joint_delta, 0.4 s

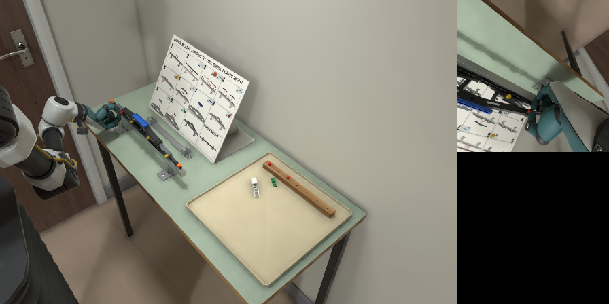R joints 19 10 64 -45 -67 -86, 487 -493 105, 20 -98 1, 17 2 -99, 0, tips 18 35 106, 19 54 108, 7 43 71, -9 40 63, -20 37 57. Torso joints 451. Base. Camera -639 -300 916, 64 -35 -68, -49 -87 0

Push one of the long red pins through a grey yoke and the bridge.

R502504497504503499500t501503499i500496498m500500500r500500500l500501499 B500500500
